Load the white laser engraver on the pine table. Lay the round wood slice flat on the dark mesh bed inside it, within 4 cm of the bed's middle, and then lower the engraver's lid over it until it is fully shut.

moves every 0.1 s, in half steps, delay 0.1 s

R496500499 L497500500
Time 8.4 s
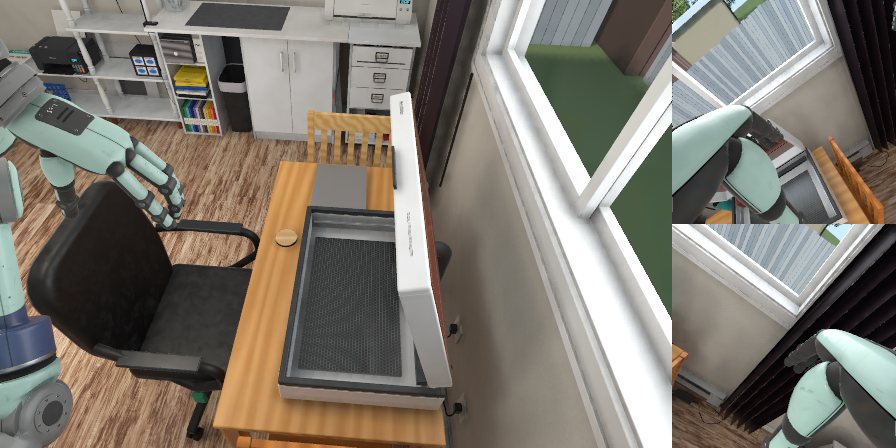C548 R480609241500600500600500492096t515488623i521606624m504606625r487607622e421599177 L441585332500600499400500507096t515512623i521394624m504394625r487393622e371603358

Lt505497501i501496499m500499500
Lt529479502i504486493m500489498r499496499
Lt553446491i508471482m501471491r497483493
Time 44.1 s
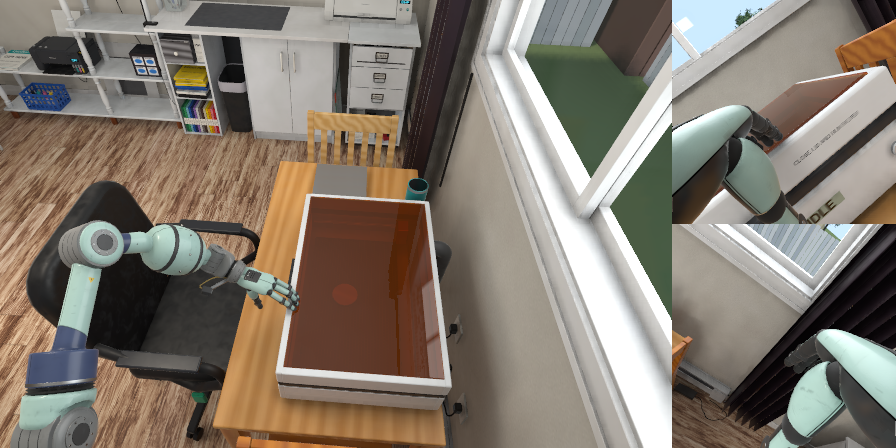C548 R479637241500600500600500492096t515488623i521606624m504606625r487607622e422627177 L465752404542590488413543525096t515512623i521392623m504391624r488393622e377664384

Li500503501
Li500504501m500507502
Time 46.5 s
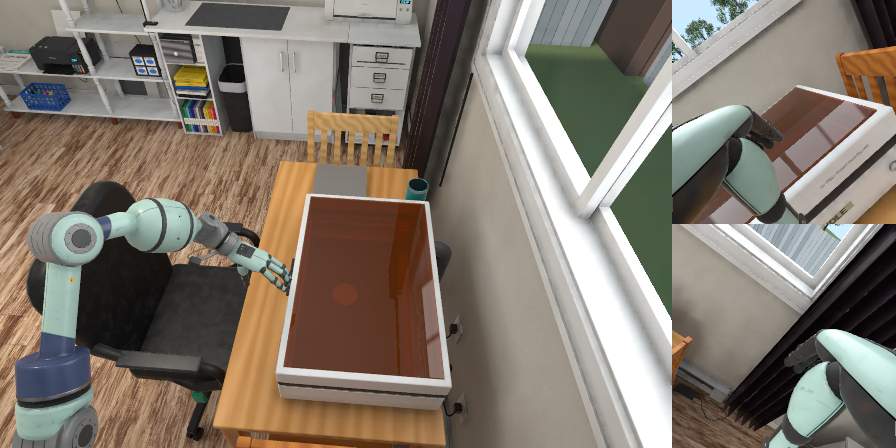C548 R480637241500600500600500492096t515488623i521606624m504606625r487607622e421627177 L460728405527596492408528527096t515512623i521395624m504394625r488393622e380641370

hold
hold
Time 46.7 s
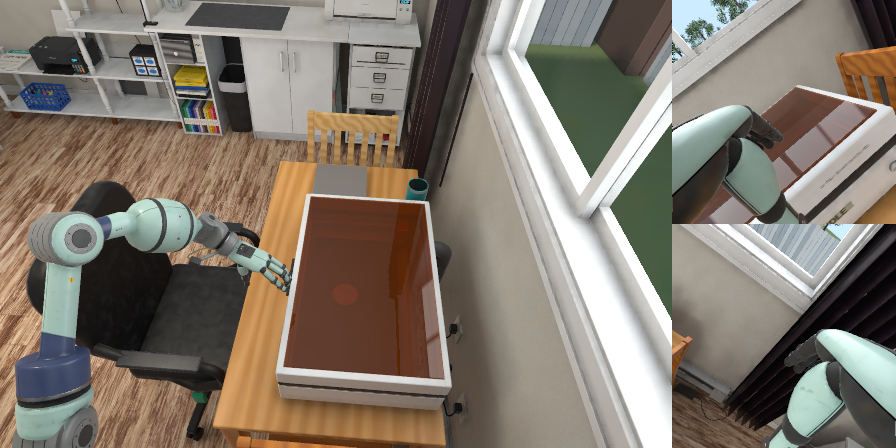C548 R480637241500600500600500492096t515488623i521606624m504606625r487607622e421627177 L460728405527596492408528527096t515512623i521395624m504394625r488393622e380641370

done
